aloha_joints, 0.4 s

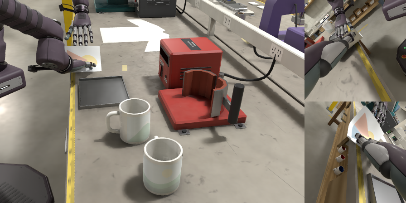R joints -24 59 30 98 14 21 -93, 374 298 844, 5 25 -97, -49 85 19, 31, tips 61 118 82, 27 158 111, 4 170 117, -17 154 117, -42 136 96. L joints -26 -48 -77 118 -15 68 -97, 170 525 900, 11 -13 -99, -66 73 -17, 31, tips 61 -118 83, 27 -159 110, 4 -170 116, -18 -161 111, -41 -136 96. Torso joints 505. Camera 1119 -381 1366, -45 74 -50, 84 54 3
[-0.453, -0.844, -1.339, 2.058, -0.256, 1.185, -1.694, 0.28, 0.061, -0.118, 0.083, 0.027, -0.159, 0.110, 0.004, -0.170, 0.116, -0.018, -0.161, 0.111, -0.041, -0.136, 0.096, -0.416, 1.038, 0.521, 1.717, 0.245, 0.371, -1.625, 0.27, 0.061, 0.118, 0.082, 0.027, 0.158, 0.111, 0.004, 0.170, 0.117, -0.017, 0.154, 0.117, -0.042, 0.136, 0.096, 0.505]

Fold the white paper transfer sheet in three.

[-0.410, -0.770, -1.252, 2.137, -0.239, 1.112, -1.639, 0.28, 0.061, -0.118, 0.083, 0.027, -0.159, 0.110, 0.004, -0.170, 0.117, -0.018, -0.161, 0.111, -0.041, -0.137, 0.095, -0.444, 1.034, 0.496, 1.715, 0.237, 0.373, -1.607, 0.14, 0.061, 0.118, 0.083, 0.026, 0.155, 0.114, 0.005, 0.164, 0.122, -0.017, 0.154, 0.118, -0.041, 0.136, 0.096, 0.505]
